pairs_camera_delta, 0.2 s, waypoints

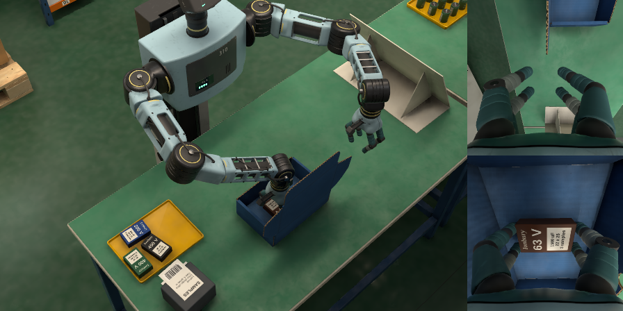R 145 171 1970, 2 61 79, -66 -59 47, 80, tips 19 -47 131, 19 50 131, -19 50 131, -19 -47 131. L 392 -44 1836, 1 61 79, -66 -60 46, 36, tips 19 26 131, 19 -26 131, -19 -26 131, -19 26 131. Base. Camera 2500, -1 -61 -80

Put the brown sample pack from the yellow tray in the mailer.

R: position x=-1 y=-14 z=-16 grip=+14 thumb thumb_x=+0 thumb_y=-11 thumb_z=+0 index index_x=+0 index_y=+9 index_z=+0 middle middle_x=+0 middle_y=+9 middle_z=+0 ring ring_x=+0 ring_y=-9 ring_z=+0 | L: position x=+0 y=+0 z=+0 grip=-1 thumb thumb_x=+0 thumb_y=+0 thumb_z=+0 index index_x=+0 index_y=+0 index_z=+0 middle middle_x=+0 middle_y=+0 middle_z=+1 ring ring_x=+0 ring_y=+0 ring_z=+0 | base forward=+0 left=+0 turn_left=+0.0
